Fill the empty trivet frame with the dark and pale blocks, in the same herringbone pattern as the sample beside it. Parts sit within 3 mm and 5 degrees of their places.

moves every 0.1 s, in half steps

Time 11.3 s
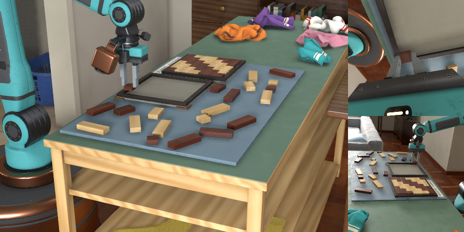C522 R465642663500600500592500460029

R496524502
R493520499
R487518495
R485510496
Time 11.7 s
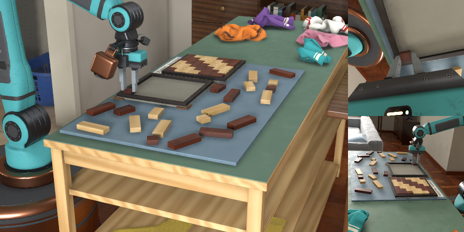C522 R464646662500600500592500460029

hold
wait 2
R496500502
R498500501
hold
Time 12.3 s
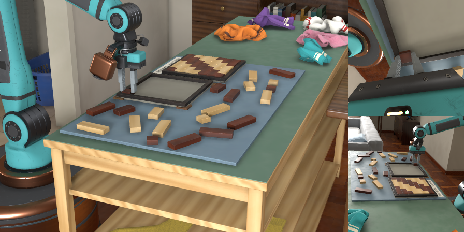C522 R463646662500600500592500460029

hold
R498500501500500500516
hold
hold
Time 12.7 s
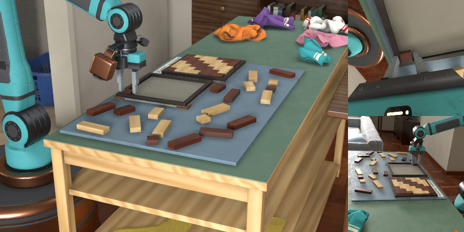C522 R463646662500600500592500460045

hold
R500490500
R500480500
R503468492
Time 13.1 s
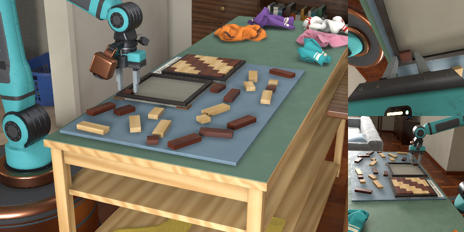C522 R464645662500600500592500460045

R509458476500498500500
R520458450500496500500
R532464423500492500500
R542476399500492500500
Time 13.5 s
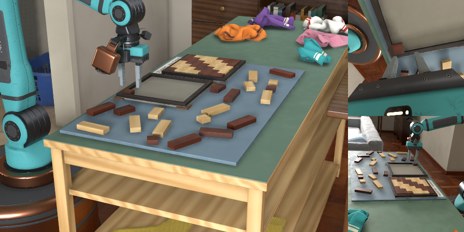C522 R467639654500600500593500462045

R550488380500490500500
R553494369500492500500
R556498363500490500500
R557498360498492501500
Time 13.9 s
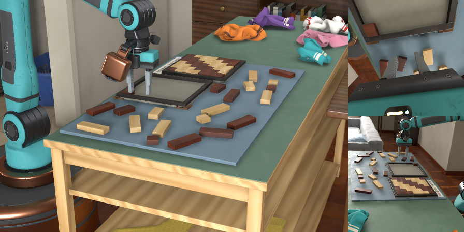C522 R476638634500600501594500467045

R557498361498490501500
R556500361497492499500
R556502362497490499500
R555506368497492499500
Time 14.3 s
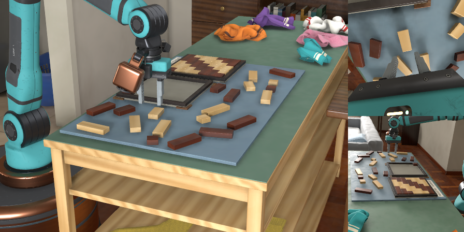C522 R485638612500600500596500472045

R550510381498490501500
R541516403500492500500
R530520428
R519520452500496498500
